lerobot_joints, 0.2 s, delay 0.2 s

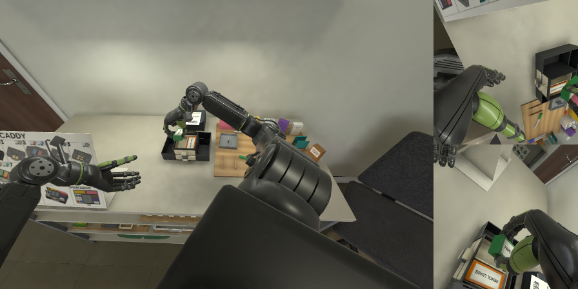R joints 17 56 0 101 70 -77 -19, 473 -396 152, 1 -2 -100, 87 49 0, 34, tips 15 22 124, 23 70 125, 6 71 125, -10 43 56, -22 42 51. L joints 66 3 -67 67 92 -74 109, 464 -177 178, -46 -85 -24, -27 -12 95, 96, tips 15 12 123, 21 -106 124, 4 -106 125, -13 -107 122, -28 -104 102. Torso joints 452. Base. Head -58 47. Camera 66 -71 620, 36 -58 -73, -85 -53 0
{"right_j1.pos": 16.9, "right_j2.pos": 56.0, "right_j3.pos": 0.1, "right_j4.pos": 100.7, "right_j5.pos": 70.0, "right_j6.pos": -77.1, "right_j7.pos": -19.1, "right_grip.pos": 35, "right_thumb_x.pos": 14.5, "right_thumb_y.pos": 22.0, "right_thumb_z.pos": 124.2, "right_index_x.pos": 23.4, "right_index_y.pos": 70.3, "right_index_z.pos": 125.2, "right_middle_x.pos": 6.1, "right_middle_y.pos": 70.7, "right_middle_z.pos": 125.3, "right_ring_x.pos": -10.0, "right_ring_y.pos": 43.2, "right_ring_z.pos": 55.9, "right_little_x.pos": -21.8, "right_little_y.pos": 41.5, "right_little_z.pos": 51.4, "left_j1.pos": 66.5, "left_j2.pos": 3.2, "left_j3.pos": -67.2, "left_j4.pos": 66.6, "left_j5.pos": 91.5, "left_j6.pos": -74.0, "left_j7.pos": 109.3, "left_grip.pos": 100, "left_thumb_x.pos": 15.0, "left_thumb_y.pos": 12.0, "left_thumb_z.pos": 123.1, "left_index_x.pos": 21.1, "left_index_y.pos": -105.7, "left_index_z.pos": 124.2, "left_middle_x.pos": 4.0, "left_middle_y.pos": -106.2, "left_middle_z.pos": 125.3, "left_ring_x.pos": -12.6, "left_ring_y.pos": -106.9, "left_ring_z.pos": 121.5, "left_little_x.pos": -28.2, "left_little_y.pos": -104.4, "left_little_z.pos": 102.2, "t1.pos": 452.0, "forward.pos": 0.0, "left.pos": 0.0, "turn_left.pos": 0.0, "pan.pos": -58.0, "tilt.pos": 47.0}

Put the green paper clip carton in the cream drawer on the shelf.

{"right_j1.pos": 16.0, "right_j2.pos": 55.8, "right_j3.pos": -0.1, "right_j4.pos": 101.3, "right_j5.pos": 68.5, "right_j6.pos": -76.1, "right_j7.pos": -18.7, "right_grip.pos": 20, "right_thumb_x.pos": 16.2, "right_thumb_y.pos": 43.8, "right_thumb_z.pos": 118.3, "right_index_x.pos": 22.8, "right_index_y.pos": 59.0, "right_index_z.pos": 123.3, "right_middle_x.pos": 5.5, "right_middle_y.pos": 60.3, "right_middle_z.pos": 121.9, "right_ring_x.pos": -10.2, "right_ring_y.pos": 43.5, "right_ring_z.pos": 55.7, "right_little_x.pos": -21.1, "right_little_y.pos": 40.6, "right_little_z.pos": 52.2, "left_j1.pos": 66.5, "left_j2.pos": 3.2, "left_j3.pos": -67.2, "left_j4.pos": 66.6, "left_j5.pos": 91.5, "left_j6.pos": -74.0, "left_j7.pos": 109.3, "left_grip.pos": 100, "left_thumb_x.pos": 15.0, "left_thumb_y.pos": 12.0, "left_thumb_z.pos": 123.1, "left_index_x.pos": 21.1, "left_index_y.pos": -105.6, "left_index_z.pos": 124.2, "left_middle_x.pos": 4.0, "left_middle_y.pos": -106.2, "left_middle_z.pos": 125.3, "left_ring_x.pos": -12.6, "left_ring_y.pos": -106.9, "left_ring_z.pos": 121.5, "left_little_x.pos": -28.1, "left_little_y.pos": -104.4, "left_little_z.pos": 102.2, "t1.pos": 452.0, "forward.pos": 0.1, "left.pos": 0.0, "turn_left.pos": 0.0, "pan.pos": -58.0, "tilt.pos": 47.0}
